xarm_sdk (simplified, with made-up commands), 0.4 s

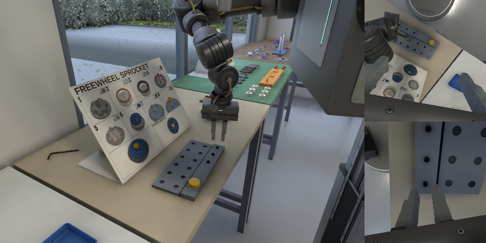R 315 -125 944, 0 0 -100, 100 2 0, 20. L 316 18 1345, 0 0 -100, 0 100 0, 110. Base. Camera 296 588 1358, 17 -87 -45, -98 -19 0
right.set_servo_cartesian([314.8, -125.3, 944.2, -180.0, 0.2, 91.3])
right.set_gripper_position(155)
left.set_servo_cartesian([316.2, 18.1, 1345.2, -180.0, 0.0, -179.9])
left.set_gripper_position(850)
base.move(0.0, 0.0, 0.0)

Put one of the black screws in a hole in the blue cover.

right.set_servo_cartesian([314.8, -123.4, 931.1, -180.0, 0.3, 91.5])
left.set_servo_cartesian([316.4, 16.5, 1345.1, -180.0, 0.0, -180.0])
base.move(-0.2, 0.0, 0.0)
